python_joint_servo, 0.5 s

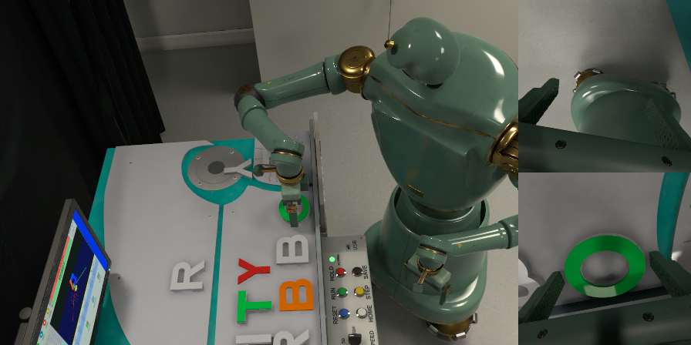R joints 88 46 -70 122 127 -127 -17, 460 -185 828, 0 0 -100, -71 -71 0, 108. L joints -4 14 -30 118 39 -115 71, 282 146 537, 0 0 -100, 0 -100 0, 110. Torso joints 175. Camera 1076 525 2056, -39 -53 -75, -71 69 -12
right.servo_j([1.528, 0.802, -1.228, 2.129, 2.214, -2.219, -0.297])
right.gripper.move(0.108)
left.servo_j([-0.066, 0.240, -0.522, 2.066, 0.688, -2.011, 1.238])
left.gripper.move(0.110)
torso.move(0.175)

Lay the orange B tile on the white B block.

right.servo_j([1.606, 0.778, -1.244, 2.098, 2.287, -2.238, -0.271])
right.gripper.move(0.096)
left.servo_j([-0.066, 0.240, -0.521, 2.065, 0.688, -2.010, 1.238])
